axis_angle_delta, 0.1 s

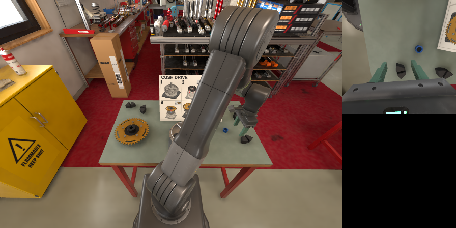R 370 -361 123, 0 1 -100, 100 9 0, 62. Base. Head 0 45. Camera -88 -1 693, 71 0 -71, 0 -100 0

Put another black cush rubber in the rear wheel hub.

position: 0.6 -4.5 -1.7; rotation: -0.07 -0.08 0.99 6.0
base: 0.0 0.0 0.0
